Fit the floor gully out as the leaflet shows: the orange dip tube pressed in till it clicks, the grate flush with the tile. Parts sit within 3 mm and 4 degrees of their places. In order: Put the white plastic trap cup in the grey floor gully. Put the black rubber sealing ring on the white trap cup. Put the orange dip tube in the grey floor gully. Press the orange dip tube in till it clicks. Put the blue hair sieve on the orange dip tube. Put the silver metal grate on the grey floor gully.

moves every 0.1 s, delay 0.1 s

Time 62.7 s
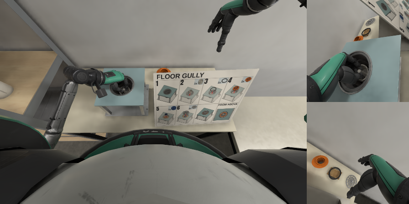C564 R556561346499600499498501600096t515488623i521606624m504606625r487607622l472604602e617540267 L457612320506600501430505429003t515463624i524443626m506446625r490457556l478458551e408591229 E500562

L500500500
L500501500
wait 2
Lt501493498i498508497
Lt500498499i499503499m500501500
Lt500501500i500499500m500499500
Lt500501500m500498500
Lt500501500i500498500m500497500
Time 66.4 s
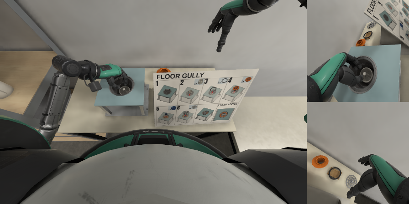C564 R556561346499600499498501600096t515488623i521606624m504606625r487607622l472604602e617540267 L457600320505600502430505429018t515470625i524437625m507437626r490460566l478461559e406590234 E500562

L491467503e498496522
L483473504500503500500
L475479504500504501500
L469484504500505501500
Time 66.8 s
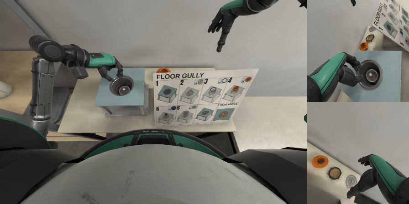C564 R556561346499600499498501600096t515488623i521606624m504606625r487607622l472604602e617540267 L453588320505600501429505430018t515470625i524437625m507437626r490460566l478461559e404588242 E500562

L466487504499506501500
L464488504499506502500
L464489505500506502500
L463488506500506502500
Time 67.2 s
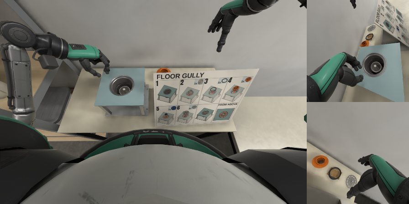C564 R556561346499600499498501600096t515488623i521606624m504606625r487607622l472604602e617540267 L440582322504600500423503436018t515470625i524437625m507437626r490460566l478461559e399584244 E500562

L463489506500506501500e479481503
L463489506500506501500e478479502
L464489505500506502500e477477500
L466489504500505502500e479476500
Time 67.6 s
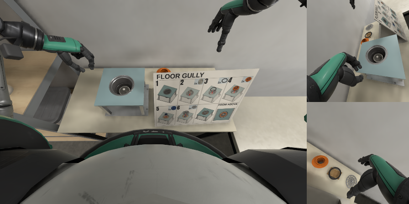C564 R556561346499600499498501600096t515488623i521606624m504606625r487607622l472604602e617540267 L425577324502600501418502443018t515470625i524437625m507437626r490460566l478461559e391577245 E500562

L470491503499505502500e483480500
L477493503500504501500e491487502
L484495503500503501500
L491497501
